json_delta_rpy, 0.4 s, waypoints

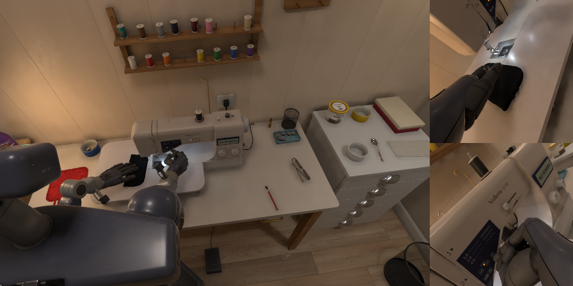R 489 -204 928, 90 36 -24, 37 -93 0, 0, tips 21 44 80, 17 47 124, 6 43 75, -10 40 66, -23 39 60. L 410 41 821, 14 -4 -99, -77 62 -13, 29, tips 56 -104 74, 27 -143 96, 4 -152 105, -18 -145 98, -40 -122 86. Base. Camera -173 -343 1749, 64 -5 -77, -12 -99 -4

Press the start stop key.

{"right": {"position": {"x": 0.1, "y": 0.0, "z": -0.1}, "rotation": {"roll": -0.1, "pitch": 0.0, "yaw": 0.0}, "thumb": {"thumb_x": 0.0, "thumb_y": 0.1, "thumb_z": 0.0}, "index": {"index_x": -0.3, "index_y": 0.7, "index_z": 0.5}, "middle": {"middle_x": -0.1, "middle_y": 0.0, "middle_z": 0.8}, "ring": {"ring_x": 0.0, "ring_y": 0.0, "ring_z": -0.1}, "little": {"little_x": 0.0, "little_y": 0.0, "little_z": -0.1}}, "left": {"position": {"x": 1.2, "y": -16.8, "z": -2.1}, "grip": 0.28, "thumb": {"thumb_x": 0.0, "thumb_y": -0.2, "thumb_z": 0.1}, "index": {"index_x": 0.0, "index_y": -0.4, "index_z": -0.2}, "middle": {"middle_x": 0.0, "middle_y": 0.6, "middle_z": -0.5}, "ring": {"ring_x": -0.8, "ring_y": -0.1, "ring_z": 0.0}, "little": {"little_x": 0.3, "little_y": 0.7, "little_z": 0.5}}, "base": {"forward": -0.1, "left": -0.1, "turn_left": 0.0}}
